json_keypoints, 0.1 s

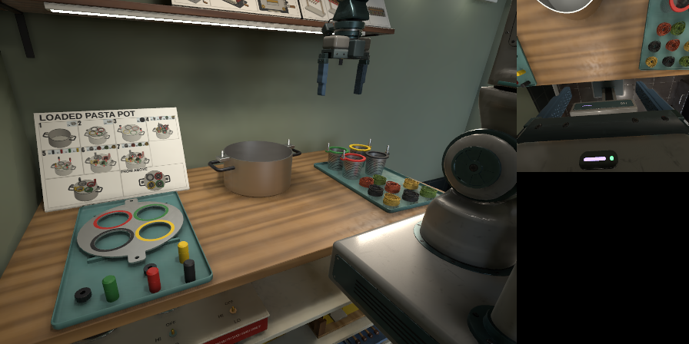R 412 25 1245, 0 0 -100, 0 -100 0, 110. Base. Camera -140 531 1308, 83 -42 -38, -44 -90 2
{"arm": {"points": [411.5, 24.5, 1365.3, 411.5, 89.5, 1245.3, 411.5, -40.5, 1245.3]}, "base": [0.0, 0.0, 0.000]}

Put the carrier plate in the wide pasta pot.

{"arm": {"points": [436.8, 31.7, 1357.9, 437.0, 96.6, 1237.9, 438.1, -33.4, 1238.0]}, "base": [-0.1, 0.0, 0.000]}
